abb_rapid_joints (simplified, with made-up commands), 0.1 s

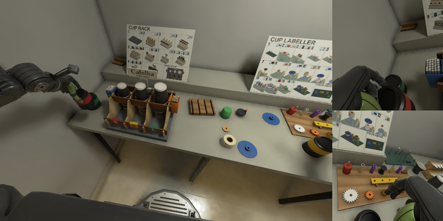R joints 115 93 -122 83 66 -47 48, 443 -660 171, 15 5 -99, 70 -71 7, 76, tips 15 2 125, 23 92 126, 7 92 126, -10 40 66, -22 39 59. L joints 70 89 -72 113 55 -62 69, 465 459 203, 14 -8 -99, -84 -54 -7, 42, tips 15 -8 124, 15 -84 125, 6 -45 63, -10 -43 56, -22 -42 51. Torso joints 418. Base. Head 8 50. Camera 97 11 603, 64 9 -77, 14 -99 0
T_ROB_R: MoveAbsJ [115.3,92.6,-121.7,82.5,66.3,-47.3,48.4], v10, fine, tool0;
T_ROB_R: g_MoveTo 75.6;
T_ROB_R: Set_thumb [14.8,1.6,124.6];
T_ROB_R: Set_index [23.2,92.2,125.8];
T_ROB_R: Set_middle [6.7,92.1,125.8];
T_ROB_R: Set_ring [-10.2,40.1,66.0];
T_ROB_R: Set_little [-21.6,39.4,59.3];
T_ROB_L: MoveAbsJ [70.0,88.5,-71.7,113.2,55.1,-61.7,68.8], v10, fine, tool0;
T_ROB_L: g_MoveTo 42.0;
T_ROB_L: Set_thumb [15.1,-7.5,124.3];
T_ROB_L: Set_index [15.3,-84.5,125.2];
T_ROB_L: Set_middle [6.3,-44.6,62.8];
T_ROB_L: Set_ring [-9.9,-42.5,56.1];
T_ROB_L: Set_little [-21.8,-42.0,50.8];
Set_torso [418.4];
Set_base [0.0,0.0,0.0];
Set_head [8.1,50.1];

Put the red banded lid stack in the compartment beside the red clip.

T_ROB_R: MoveAbsJ [115.1,92.5,-122.1,82.4,66.2,-46.8,48.7], v20, fine, tool0;
T_ROB_R: g_MoveTo 75.7;
T_ROB_R: Set_thumb [14.8,1.0,124.6];
T_ROB_R: Set_index [23.2,92.3,125.7];
T_ROB_R: Set_ring [-10.3,40.3,65.5];
T_ROB_R: Set_little [-21.5,39.4,59.3];
T_ROB_L: MoveAbsJ [71.4,84.3,-70.9,119.1,51.0,-71.8,78.7], v300, fine, tool0;
T_ROB_L: g_MoveTo 26.5;
T_ROB_L: Set_thumb [15.9,-18.6,123.6];
T_ROB_L: Set_index [16.0,-74.2,124.7];
T_ROB_L: Set_ring [-10.0,-42.8,56.0];
T_ROB_L: Set_little [-21.4,-42.0,50.6];
Set_torso [421.2];
